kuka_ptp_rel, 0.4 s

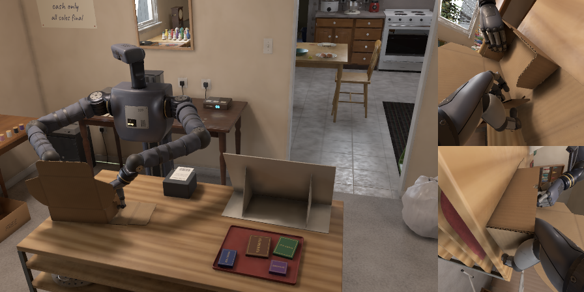R joints 70 51 -82 99 71 -27 -51, 634 -146 25, 72 0 -69, 4 100 4, 32, tips 15 23 124, 21 70 125, 4 71 126, -12 71 122, -27 73 109. L joints 84 33 -87 76 102 -50 -57, 651 93 42, 34 2 -94, -6 100 0, 24, tips 16 -20 106, 16 -74 108, 6 -44 74, -10 -40 66, -21 -39 60. Torso joints 651. Base. Camera 1845 807 945, -88 -20 -43, -21 98 -3

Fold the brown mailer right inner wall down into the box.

R: GRIP(30.9)
L: PTP_REL {A1 -0.21, A2 -0.34, A3 0.13, A4 -0.71, A5 0.13, A6 -0.04, A7 -0.49}
L: GRIP(24.6)
